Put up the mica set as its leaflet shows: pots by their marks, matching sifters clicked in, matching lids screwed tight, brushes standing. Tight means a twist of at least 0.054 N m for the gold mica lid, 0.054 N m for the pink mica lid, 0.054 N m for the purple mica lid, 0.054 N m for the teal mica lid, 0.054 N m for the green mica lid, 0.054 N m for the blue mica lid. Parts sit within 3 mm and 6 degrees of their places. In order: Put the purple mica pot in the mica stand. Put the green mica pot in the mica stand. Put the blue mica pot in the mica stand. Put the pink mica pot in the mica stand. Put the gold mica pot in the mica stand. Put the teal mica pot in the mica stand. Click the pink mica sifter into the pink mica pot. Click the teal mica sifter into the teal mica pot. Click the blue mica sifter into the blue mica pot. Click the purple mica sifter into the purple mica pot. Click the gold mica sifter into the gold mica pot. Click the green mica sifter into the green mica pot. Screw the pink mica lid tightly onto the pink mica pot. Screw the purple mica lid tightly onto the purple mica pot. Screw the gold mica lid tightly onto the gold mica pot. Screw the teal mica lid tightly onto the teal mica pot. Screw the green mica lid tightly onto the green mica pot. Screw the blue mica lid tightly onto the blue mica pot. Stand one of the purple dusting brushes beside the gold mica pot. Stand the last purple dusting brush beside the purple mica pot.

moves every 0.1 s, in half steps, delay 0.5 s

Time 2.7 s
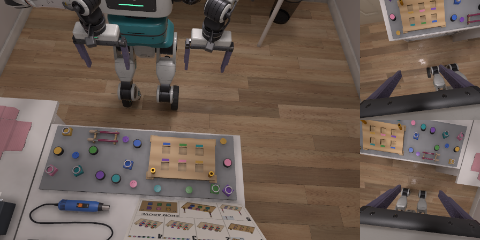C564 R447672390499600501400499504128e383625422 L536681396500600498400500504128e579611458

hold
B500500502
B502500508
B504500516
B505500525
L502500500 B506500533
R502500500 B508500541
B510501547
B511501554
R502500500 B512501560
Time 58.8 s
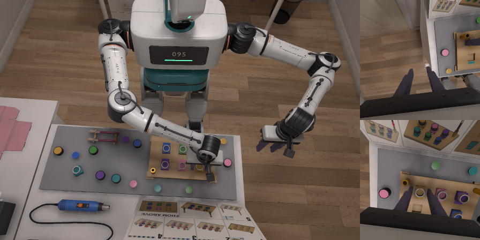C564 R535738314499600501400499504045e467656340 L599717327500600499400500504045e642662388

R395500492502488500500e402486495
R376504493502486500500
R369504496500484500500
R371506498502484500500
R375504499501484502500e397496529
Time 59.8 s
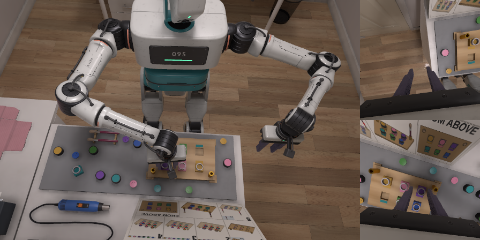C564 R498729312500600500401500489049e430650342 L599717327500600499400500504045e642662388

R372498492502484500500e432508560
R373502490502484500500e441508560
R372504492501484502500
R372502494500484502500
R376500495500484502500
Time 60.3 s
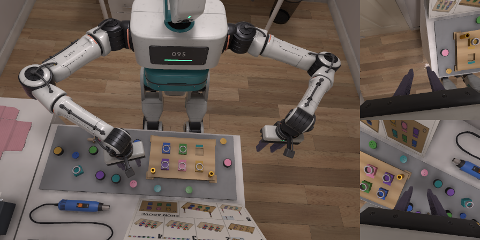C564 R463728312499600500404499474049e402649356 L599717327500600499400500504045e642662388

R396506498500488502500
R422516498500492502500
R455530498500494502500
R482540498
R496530499
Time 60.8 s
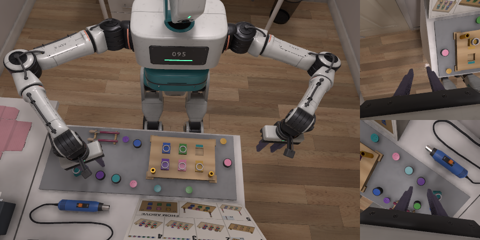C564 R428728310500600501409500459049e386653372 L599717327500600499400500504045e642662388

R500512500
R502502500
hold
hold
hold
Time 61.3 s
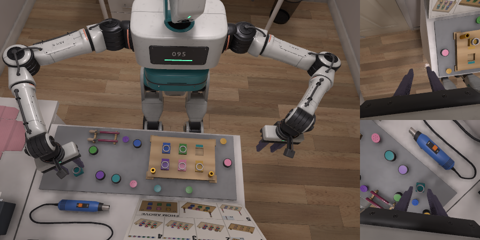C564 R410735310499600501412499452049e382657379 L599717327500600499400500504045e642662388

hold
R500504498500498500500
R499508496500496500500e503496495
R500520498e503498495
R500528502500498500500
R499526504
R498516500500500500475
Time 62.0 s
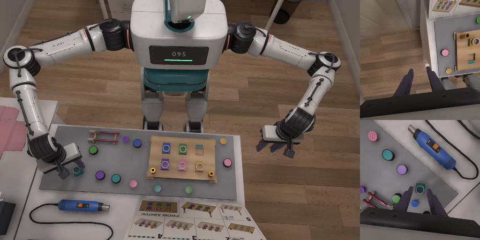C564 R410736310499600500412499452049e382657379 L599717327500600499400500504045e642662388

hold
R500502500
hold
hold
hold
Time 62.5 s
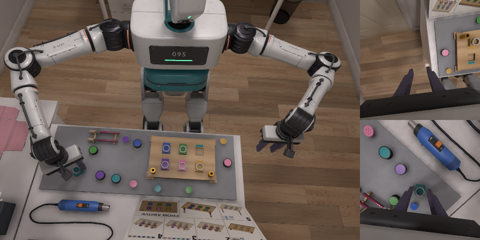C564 R410741310499600501413499450049e383658378 L599717327500600499400500504045e642662388

hold
R500490500
R504474501
R522448503500502500500
R546432507500506500500
R581446515500510498500
R610470520499512498500e519478474
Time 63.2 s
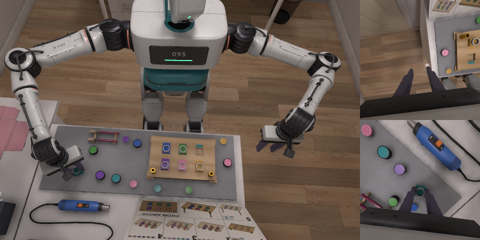C564 R410742310498600501413499451033e383657378 L599717327500600499400500504045e642662388

R624490523499514498500
R626498522499516498500
R626504522499518496500
R629506520499518496500e553490441
R631504521499516496500e562486439
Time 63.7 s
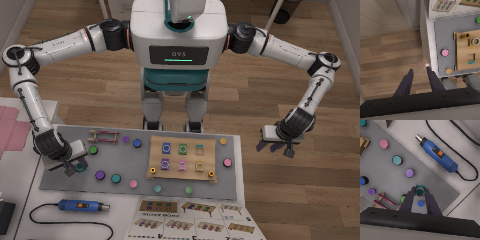C564 R423729312499600500410499455033e384653375 L599717327500600499400500504045e642662388

R631500521499516496500e570488438
R632500523499516496500e578492440
R629498527499516496500e585494444
R626498524499516496500e592494450
R623498521499516496500
